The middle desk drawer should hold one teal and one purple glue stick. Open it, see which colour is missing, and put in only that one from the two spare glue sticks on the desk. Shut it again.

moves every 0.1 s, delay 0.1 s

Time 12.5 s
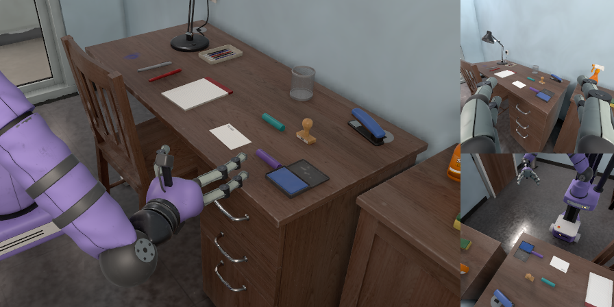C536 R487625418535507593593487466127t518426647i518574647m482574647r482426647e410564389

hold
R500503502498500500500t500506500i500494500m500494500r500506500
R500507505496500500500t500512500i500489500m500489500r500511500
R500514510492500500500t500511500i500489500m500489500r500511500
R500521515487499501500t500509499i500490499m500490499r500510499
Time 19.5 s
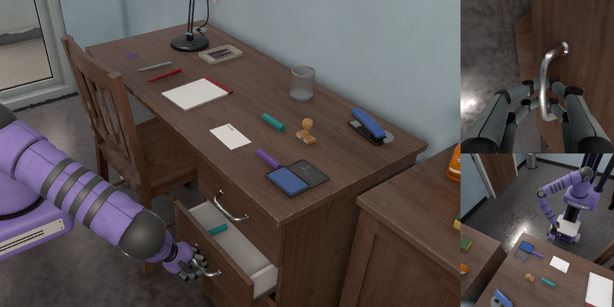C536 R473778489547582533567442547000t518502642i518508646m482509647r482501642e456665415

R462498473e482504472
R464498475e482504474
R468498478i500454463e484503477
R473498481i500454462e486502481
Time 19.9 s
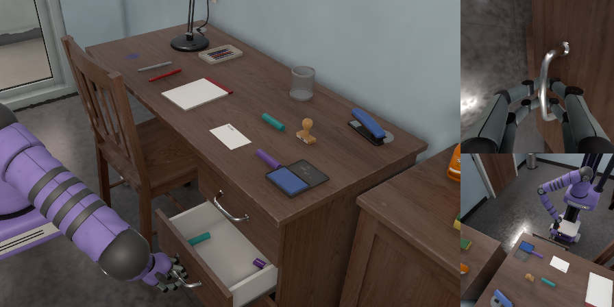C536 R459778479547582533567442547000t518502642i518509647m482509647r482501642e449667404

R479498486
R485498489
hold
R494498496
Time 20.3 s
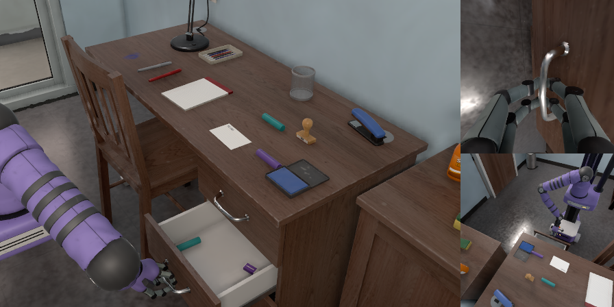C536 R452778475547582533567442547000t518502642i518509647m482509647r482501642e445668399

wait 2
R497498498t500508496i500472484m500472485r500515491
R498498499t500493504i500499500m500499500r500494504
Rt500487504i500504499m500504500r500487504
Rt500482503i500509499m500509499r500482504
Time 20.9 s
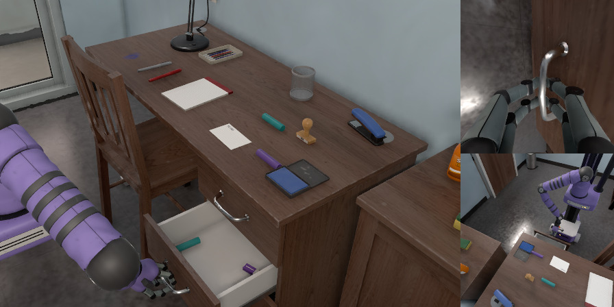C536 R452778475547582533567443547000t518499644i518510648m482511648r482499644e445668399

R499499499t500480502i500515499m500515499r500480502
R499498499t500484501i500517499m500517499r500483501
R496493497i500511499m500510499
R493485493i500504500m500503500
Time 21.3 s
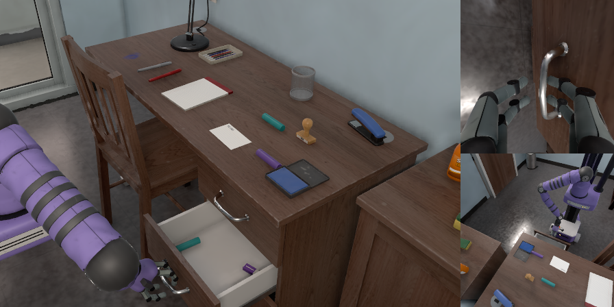C536 R452777474547582533567443547034t518476647i518526647m482526647r482477647e444668399

R493474489501498501500i500499500e500477484
R495464485502497503500e502463480
R503456486502496506500e509446484
R514452490502495508500e513434491
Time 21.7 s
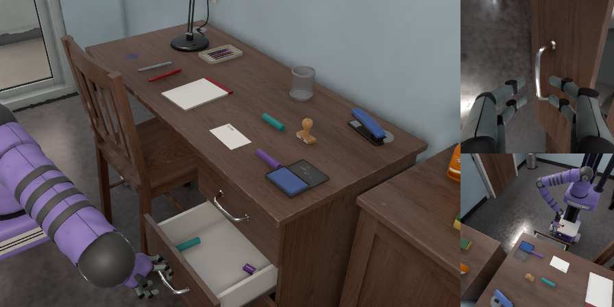C536 R449764469543583536568444548038t518474647i518527646m482527647r482474647e445658393

R523451497501495507500e519427504
R526452504500496506500e520431515
R527454511499498505500e517434523
R528455514499499503500e514438530
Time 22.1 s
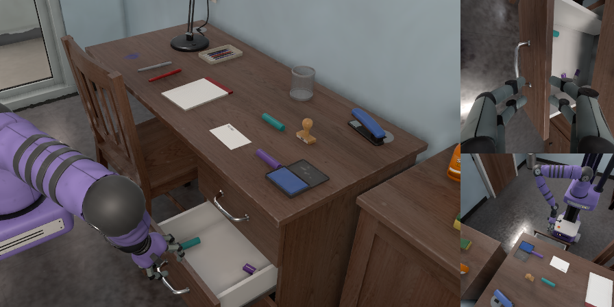C536 R459743469532586539570451552038t518474647i518527646m482527647r482474647e452627393

R528456517498499501500e510440533
R528456519
R528457520498500500500
R528457521497501500500
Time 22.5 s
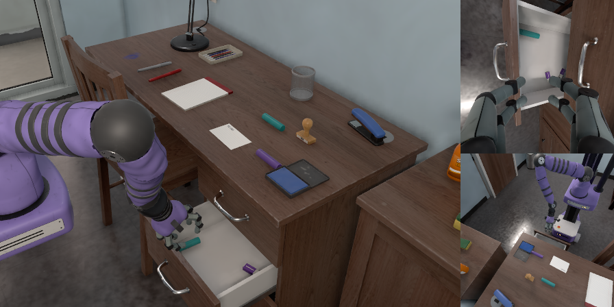C536 R471723476530588537570453554038t518474647i518527646m482527647r482474647e457600408

R527458522497501499500
R527459522497501499500
R527458523498502499500
R527459524498502498500
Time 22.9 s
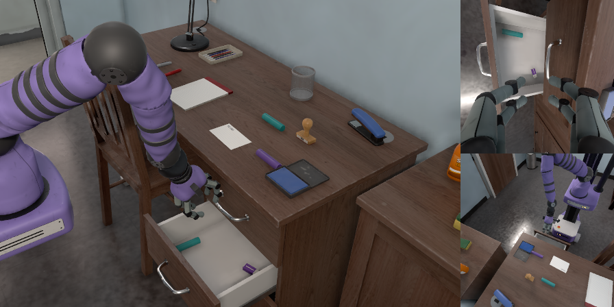C536 R483704486532589532571455555038t518474647i518527646m482527647r482474647e453577428

R527460524498502498500
R528460525499502498500
R529462527499502498500
R531465528499502498500
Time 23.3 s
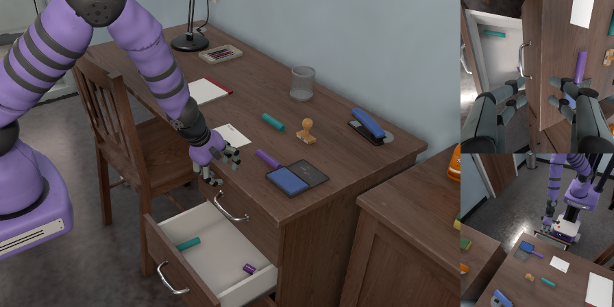C536 R496686497535589529571454553038t518474647i518527646m482527647r482474647e443561448

R534472531499502499500
R536482531499502499500
R534498530
R529511525500501499500
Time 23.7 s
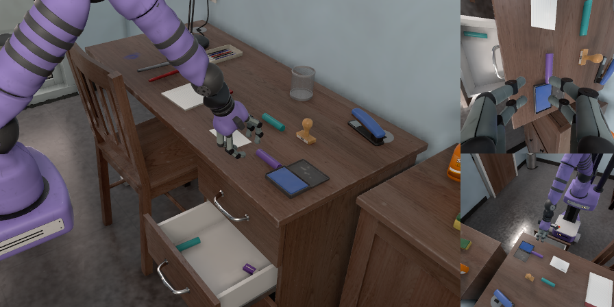C536 R511676511537589527572454552038t518474647i518527646m482527647r482474647e436558471

R521514516
R512511509
R506505504
hold
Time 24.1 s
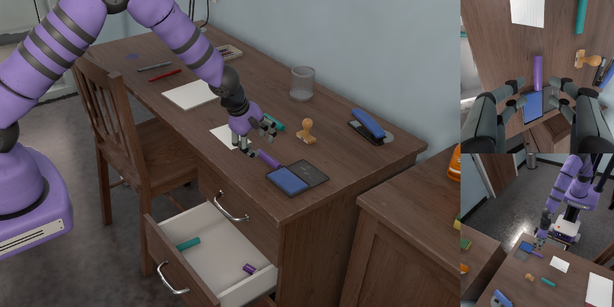C536 R519682517538589527572454551038t518474647i518527646m482527647r482474647e441566479

R499499500500500500500
R499500500
R500501501
R503506502
R505512504
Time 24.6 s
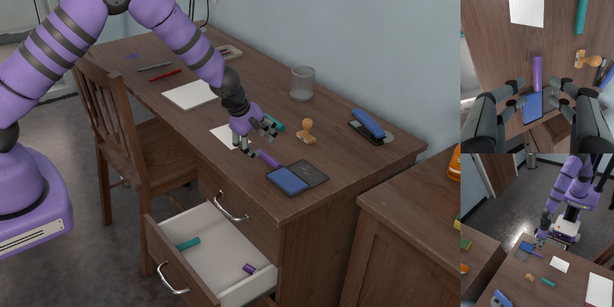C536 R519682518538589527572454551038t518474647i518527646m482527647r482474647e442567480

R508521507500501500500
R510526509
R510525509
R509521506
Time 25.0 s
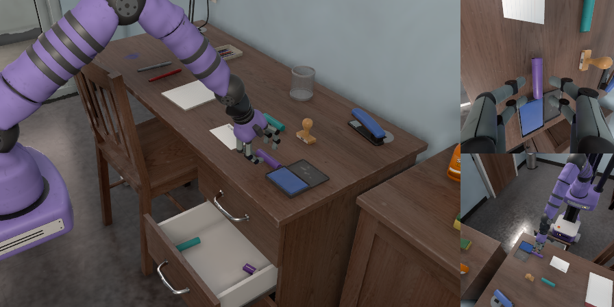C536 R523690521538589527573454551038t518474647i518527646m482527647r482474647e447574482

R507515504
R505511503
R502505502
hold
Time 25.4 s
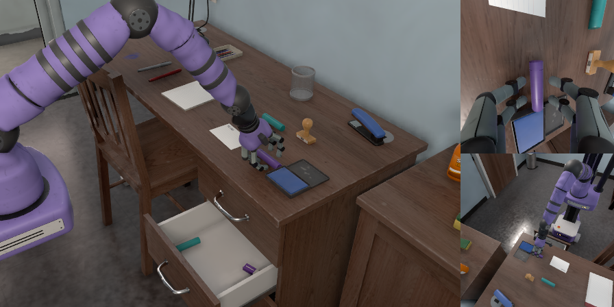C536 R526697523538589527573454551036t518476646i518527646m482527647r482474646e451581484

Rt500497501
Rt500496501r500498500
Rt500500501i500498500m500497500r500502500
R500504500t500503501i500495500m500495500r500504500
R500505500m500495500
Rt500503501i500495500m500495500r500504501
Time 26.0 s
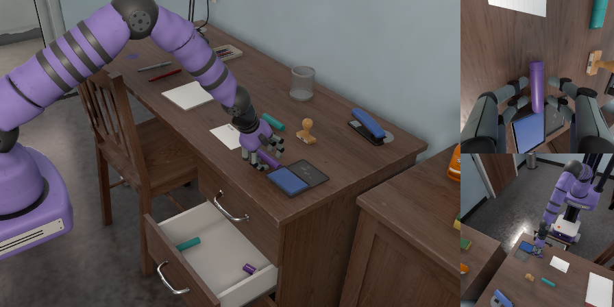C536 R526698523538589527573454551029t518480646i518524646m482524647r482478646e451581484

Rt500503501i500495500m500495500r500503501
Rt500503501i500495500m500495500r500503501
Rt500504500i500495500m500495500r500504500
Rt500499500i500495500m500499500r500504500
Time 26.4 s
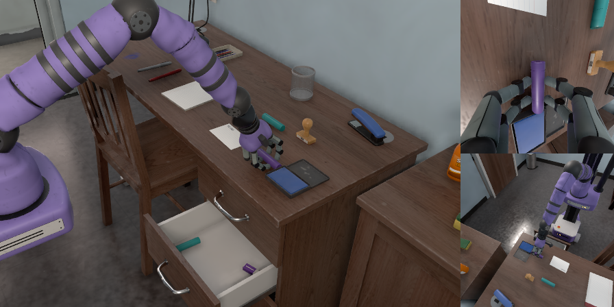C536 R526698523538589527573454551019t518485646i518519647m482519647r482482646e451581484

Rt500501500i500498500m500497499r500501500
Rt500507498i500489496m500488496r500510497
Rt500514494i500481491m500479491r500518492
Rt500517492i500475488m500474488r500524488
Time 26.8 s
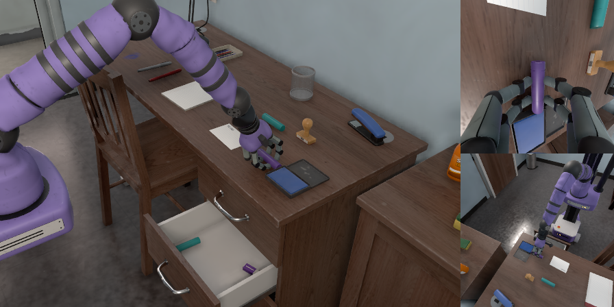C536 R526698523538589527573453551016t518486646i518518647m482518647r482484647e451581484

R500500500i500476489
R499493500m500476489r500523489e494495505
R497484499t500515493e490488505
R492474495e487479497
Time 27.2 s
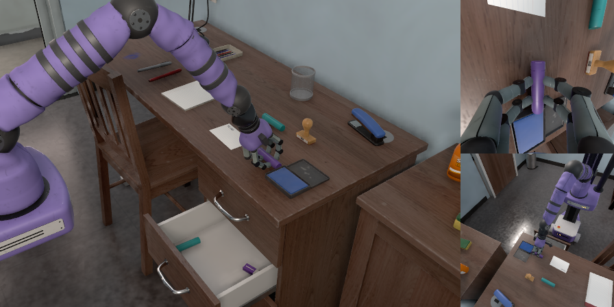C536 R526697523538589527573454551014t518487646i518517646m482517646r482485646e450581485

R487472489
R486477490
R489486493
R495494496
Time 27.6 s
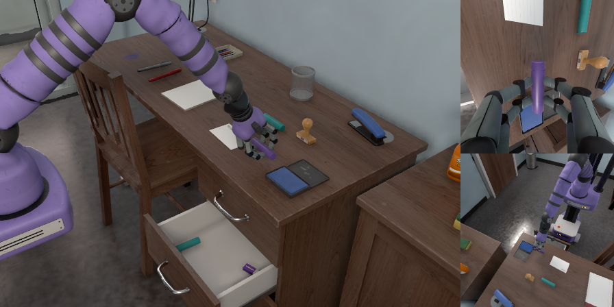C536 R521686519538588527573453551014t518487646i518517646m482517646r482485646e444571482

hold
hold
hold
R493499495
R485500490499500501500
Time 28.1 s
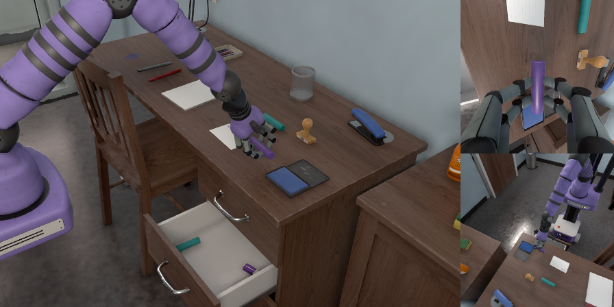C536 R520685519538589527573454551014t518487646i518517646m482517646r482485646e443569481

R477499484498500501500
R469501480498500502500
R463504475498500502500
R459509473497500502500
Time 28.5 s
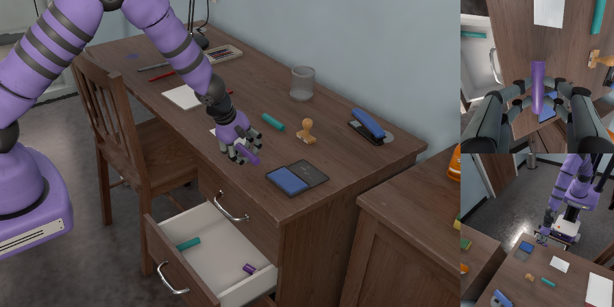C536 R508686511536590524574456552014t518487646i518517646m482517646r482485646e440564476

R460516474497499503500
R463524476497499503500
R468533479497500502500
R472539483498500502500
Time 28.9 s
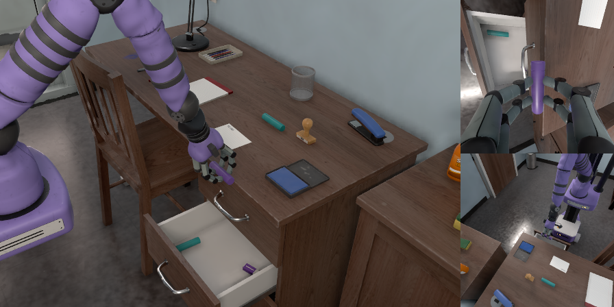C536 R491694499533592520575461554014t518487646i518517646m482517646r482485646e441561465

R478544486499500502500
R482546488499500501500e534540481
R485548492e533546482
R488549494500500501500
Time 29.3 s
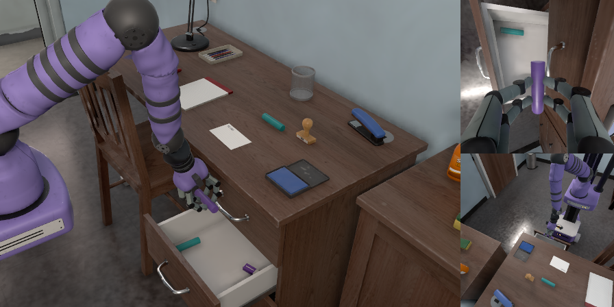C536 R481714493531593518575464555014t518487646i518516646m482517646r482485646e454575457

R492550496501500501500
R496551498
R500551501501500501500
R505550505e514553497
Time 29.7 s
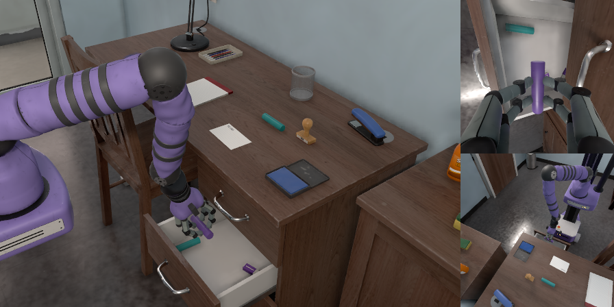C536 R478738492530593519576464555014t518487646i518516646m482517646r482485646e466598452

R510549508501500500500e510551500
R514548511
R514547512
R512545510501500500500
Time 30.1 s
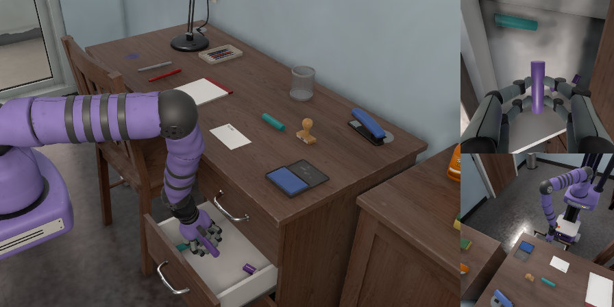C536 R484760496530593520576464554014t518487646i518516646m482516646r482485646e471621454

R511541508
R510535507
R508527506500501500500
R506521504
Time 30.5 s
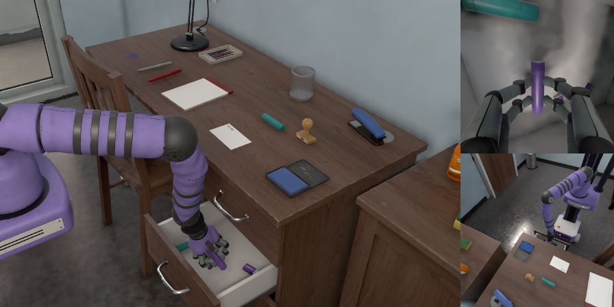C536 R488777500529593521576464554014t518487646i518516646m482516646r482485646e470639459

R504515503500500500500e497517502
R504511502
hold
R500502500
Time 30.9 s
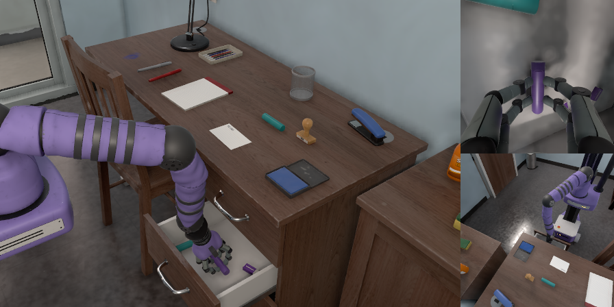C536 R490783501529593521577464553014t518487645i518517646m482516646r482485646e468646461

hold
hold
R500502501t500507497i500488495m500488496r500512495
R500501501t500501500i500499500m500499500r500501500
Rt500499500i500501500m500501500r500499500
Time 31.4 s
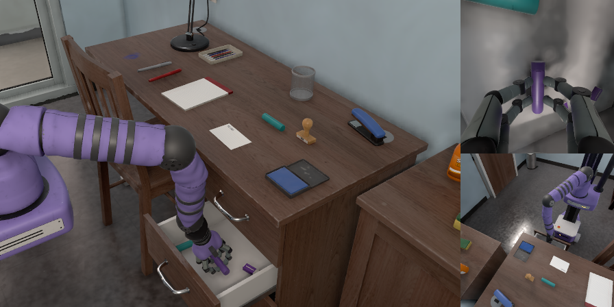C536 R490783501529593521577464553015t518487645i518517646m482517646r482484646e468646461

R500501500t500498500i500501500m500501500r500499500
Rt500498500i500501500m500501500r500498500
R500499500t500497500i500502500m500502500r500498500
R498493499t500489501i500508500m500509500r500491500
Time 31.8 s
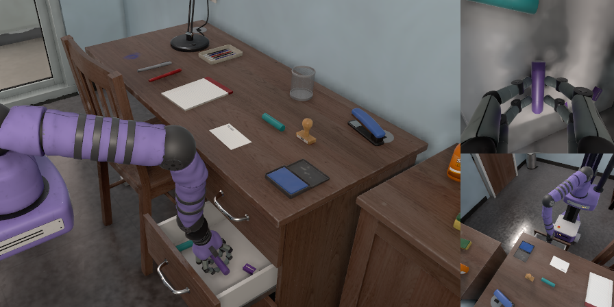C536 R490783501529593521577464553020t518484646i518520646m482519646r482482646e468646461

R495485497t500489501i500508500
R492474495t500492501i500505500m500506500
R490465493m500502500
R487458491
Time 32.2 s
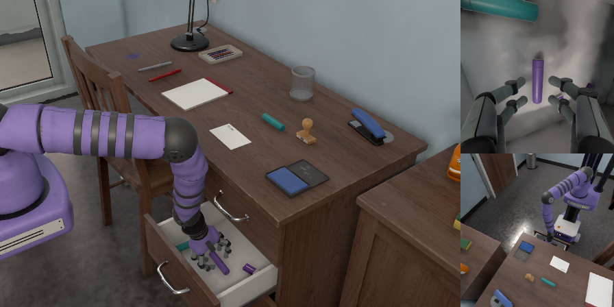C536 R488775500529593521576464553037t518474647i518527646m482527646r482474646e470640459

R484455490500500499500r500500501
R481454487e500460483
R478456485500500499500e498462480
R472462481500500499500e497468478
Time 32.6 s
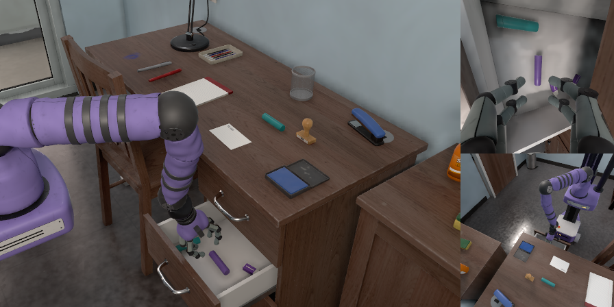C536 R480755495531593521576463553038t518473647i518526647m482527646r482474647e471621453

R466470478500500499500e497477475
R462483474500500498500e498495473
R459497472e500511472
R459511472501500499500
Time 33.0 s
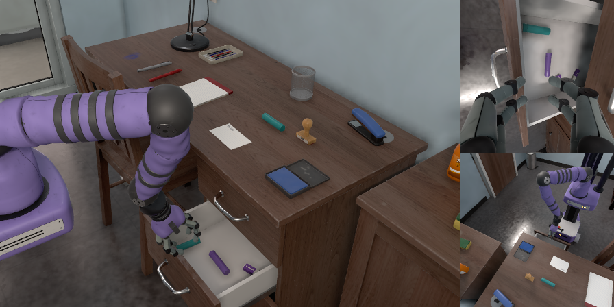C536 R465744484533592521575461553038t518473647i518526646m482527646r482474647e469612442

R462522473
R466531476501500499500
R470537479501500498500e494555476
R474542481502500497500e489559476
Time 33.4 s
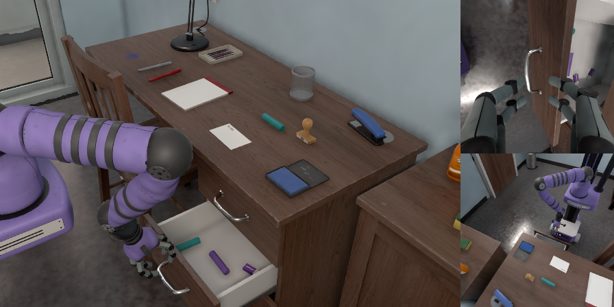C536 R449754473535591522574459553038t518473647i518526647m482527646r482474647e469628431

R479544484503500497500e485556479
R485542488503500497500e484548484
R491537492503500497500e484540488
R497527497503500497500
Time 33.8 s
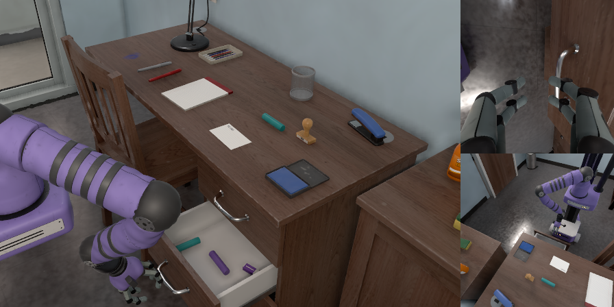C536 R440773467539588526572453551038t518473647i518526647m482527646r482474647e463653422

R502517500502500498500
R502508500
hold
R500500500
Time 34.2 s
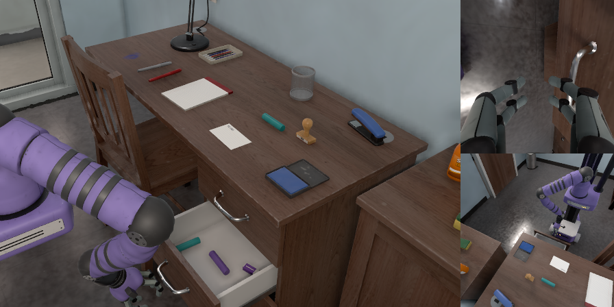C536 R441780467541587529571450550038t518473647i518526647m482527646r482474647e459661420

hold
R501500501
R505499504
R511499507
R516500511
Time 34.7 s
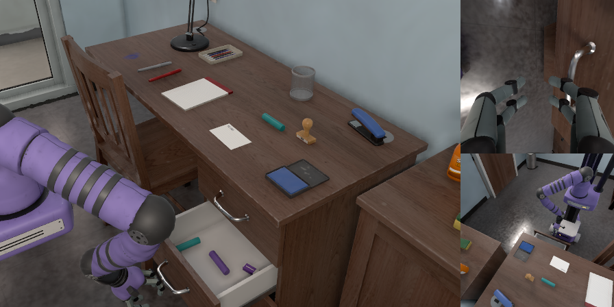C536 R442780468541587529571450550038t518473647i518526647m482527646r482474647e460661421

R521500515
R529500520
R537501526i500508502m500507502e509489518
R540502528i500511503m500509503
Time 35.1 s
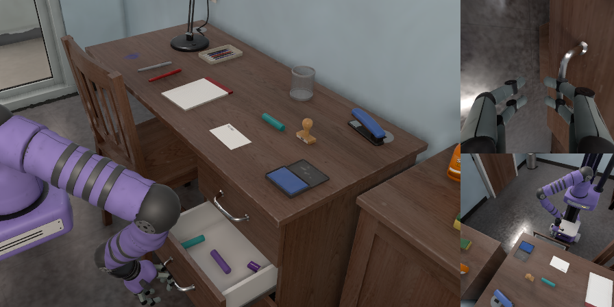C536 R451779474541586529571450550029t518473647i518518644m482519644r482474647e462658425

R539502527i500512503m500511503
R539501527i500513503m500511503
R539501527i500514503m500511503
R539501527i500514503m500512502
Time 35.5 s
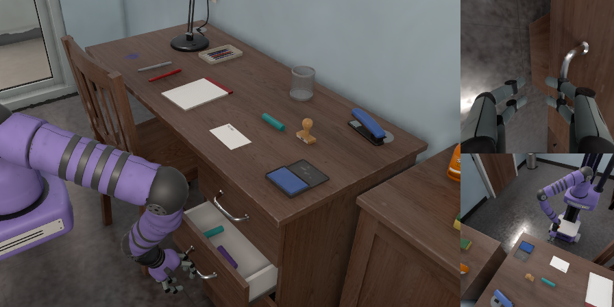C536 R466780484541586529571450549032t518473647i518521646m482522646r482474647e466653434

R538500527i500514503e504494521
R535500525i500514502m500511502e503494519
R531499522e503494521
R525499518i500513501m500510501e502496518
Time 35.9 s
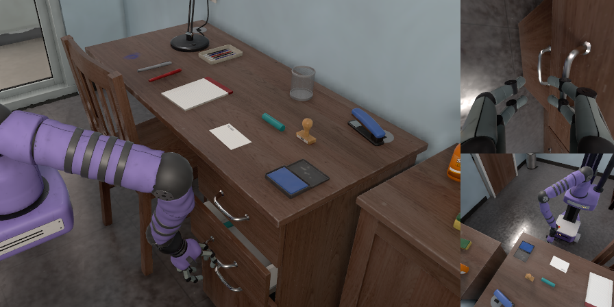C536 R480780494541587529571450549036t518473647i518525647m482526647r482474647e468651442

R520499515e502495516
R516499512
R514498510i500512501
R510498507
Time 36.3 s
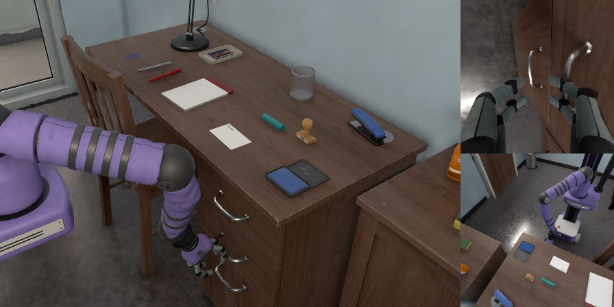C536 R486780499541587529571450549037t518473647i518525647m482526647r482474647e468650448

Rm500510501
Ri500516502
hold
Ri500518502m500513502
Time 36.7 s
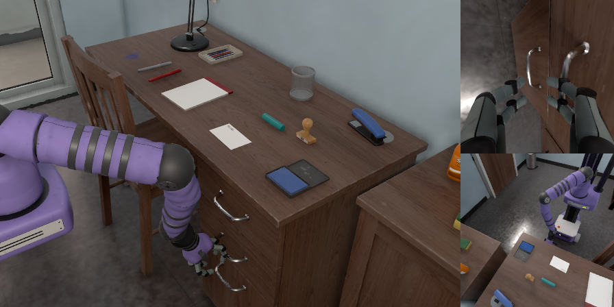C536 R487780499541586529571450549034t518473647i518523646m482524646r482474647e468649448

hold
Ri500519502m500514502
Ri500520502
Rm500515502
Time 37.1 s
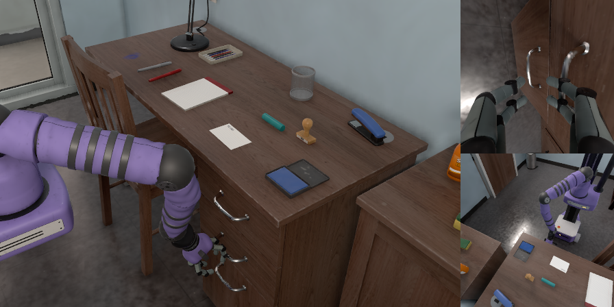C536 R487780499541586529571450549034t518473647i518523646m482524646r482474647e468649448

Ri500521502
Ri500522502m500516502
hold
R505499504t500496500i500528501m500521502r500495500
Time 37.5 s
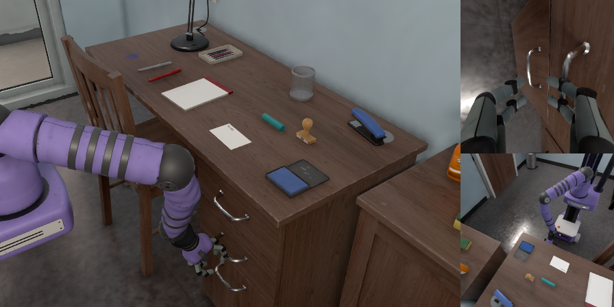C536 R487780499541586529571450549034t518473647i518523646m482524646r482474647e468650448

R500497500t500490500i500535499m500529500r500490500
R494492495t500486500i500541497m500534498r500486500
R487486489t500490500i500537496m500531497
R482478485i500529496m500523497
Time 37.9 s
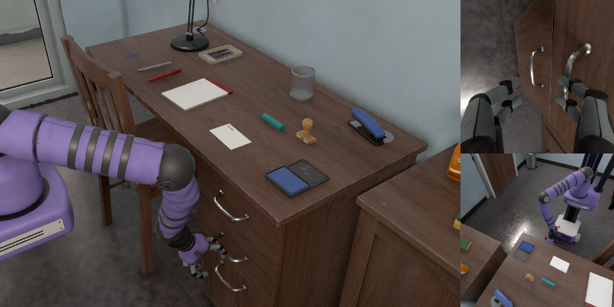C536 R483778497541586529571450550069t518462647i518547646m482547647r482463647e469648447

R479469484i500500499m500500499e503475482
R481464486i500480503m500485502e503470484
R484467489i500477503m500482502e502472488
R488474492i500484502m500487502e501478491
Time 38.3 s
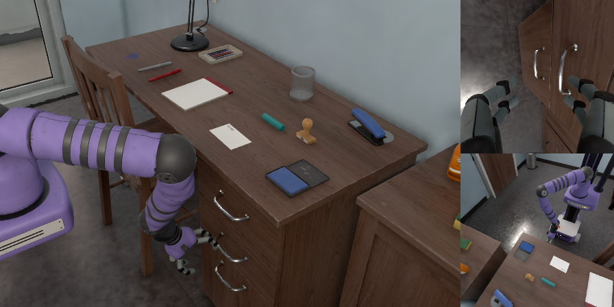C536 R475764491541587529571450550078t518459647i518553646m482551646r482460647e470638440

R492481495e500485493
R495489497i500496500m500497500e500491498
hold
R500499500
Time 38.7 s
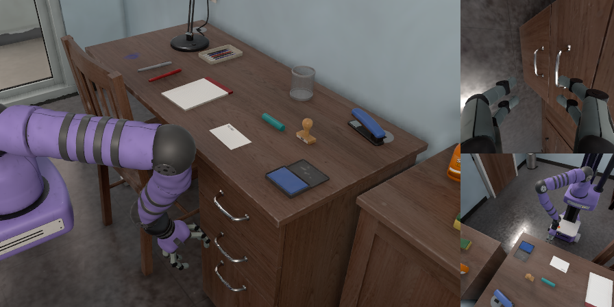C536 R472757488541587528571450550067t518459647i518542647m482542647r482460647e470630437

hold
hold
hold
hold
